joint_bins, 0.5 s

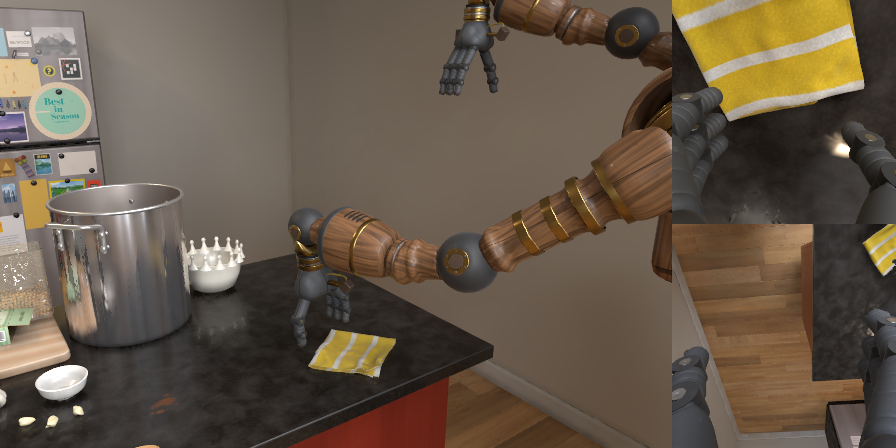R joints 111 -21 7 8 -116 -67, 667 16 1461, 0 0 -100, 0 100 0, 126, tips 0 -75 145, 23 74 147, 0 74 147, -23 74 147. L joints 43 25 49 26 -95 -90, 652 460 974, 3 -14 -99, -27 95 -14, 99, tips 0 59 145, 23 -57 146, 0 -57 147, -23 -57 147. Torso joints 908. Camera -248 1031 1514, 79 -54 -28, -56 -83 0

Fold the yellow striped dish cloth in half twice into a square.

127 128 131 128 127 128 255 128 128 128 128 128 128 128 128 128 128 128 128 128 127 134 121 122 131 198 128 127 128 128 128 128 128 128 128 128 128 128 128
